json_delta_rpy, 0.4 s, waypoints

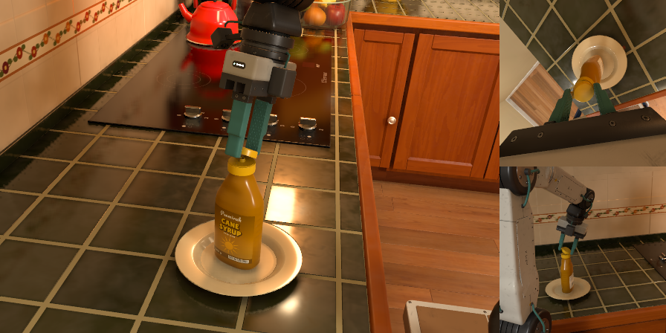R 611 -214 191, 13 27 -95, -40 -86 -30, 41. Camera 531 443 511, 10 -88 -47, -99 -14 5

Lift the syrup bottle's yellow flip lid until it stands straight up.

{"arm": {"position": {"x": -2.8, "y": -5.9, "z": 0.7}, "rotation": {"roll": 16.3, "pitch": -6.9, "yaw": -0.9}, "grip": 0.01}}
